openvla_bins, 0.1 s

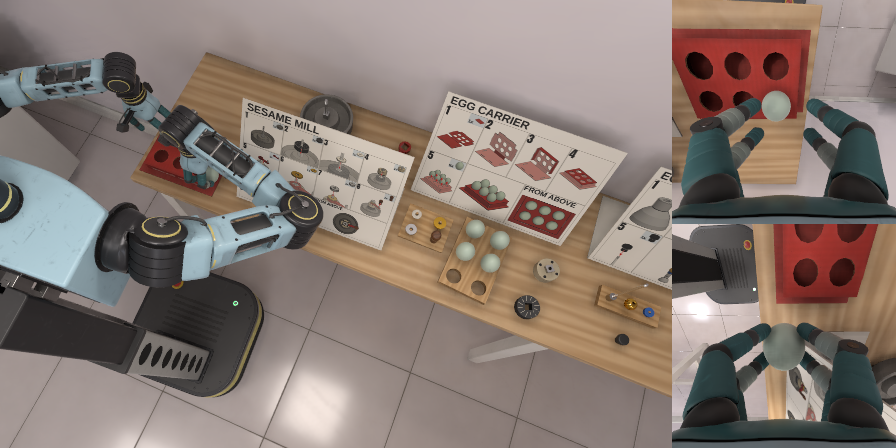R -319 -127 1204, 0 33 95, 35 -88 31, 26, tips 18 -21 131, 19 21 131, -19 23 131, -19 -22 131. L -476 -260 1273, -1 32 95, -93 -34 11, 46, tips 19 31 131, 19 -32 132, -19 -31 131, -19 31 131. Base. Camera 1235, 0 -33 -95

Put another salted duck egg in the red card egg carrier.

123 121 132 128 128 128 25 128 128 128 128 128 128 128 128 128 128 128 128 119 131 123 130 129 130 105 128 128 128 128 128 128 128 128 128 128 128 128 128 128 128
